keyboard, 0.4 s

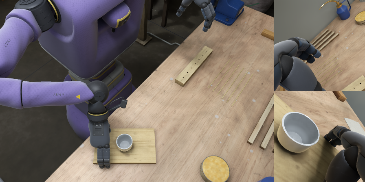R -96 725 275, 0 100 1, 0 1 -100, 83, tips 17 -29 93, 26 107 96, 7 107 96. L 181 456 591, 0 100 0, -78 0 63, 83, tips 17 11 104, 26 -92 107, 7 -92 107. Camera 729, 1 82 57, 100 -1 0

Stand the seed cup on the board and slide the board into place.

R> a11 s30 thumb 0 -1 -1 middle 0 -1 0
